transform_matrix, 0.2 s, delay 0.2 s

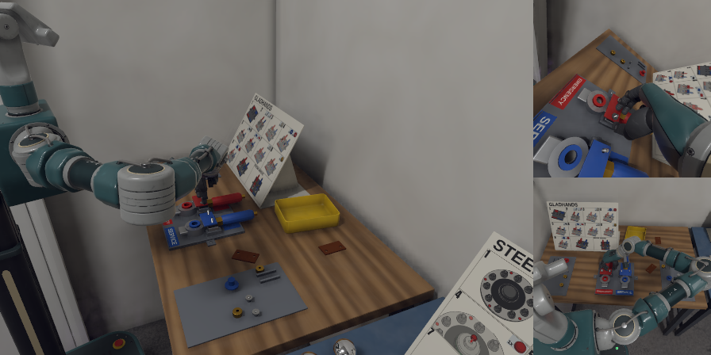R 439 -151 952, 0 5 -100, 25 97 5, 22, tips 15 28 125, 24 66 126, 6 65 126, -10 41 65, -21 39 59. Base. Camera 51 -1087 1530, 49 74 -46, 83 -56 -1
matrix: -0.969 0.246 0.004 0.439 0.246 0.968 0.048 -0.151 0.008 0.048 -0.999 0.952; gripper: 0.022; thumb: 0.015 0.028 0.125; index: 0.024 0.066 0.126; middle: 0.006 0.065 0.126; ring: -0.010 0.041 0.065; little: -0.021 0.039 0.059
base: 0.000 0.000 0.000

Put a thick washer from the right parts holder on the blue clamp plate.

matrix: -0.969 0.245 0.006 0.424 0.245 0.969 0.035 -0.232 0.003 0.035 -0.999 0.971; gripper: 0.023; ring: -0.010 0.041 0.066
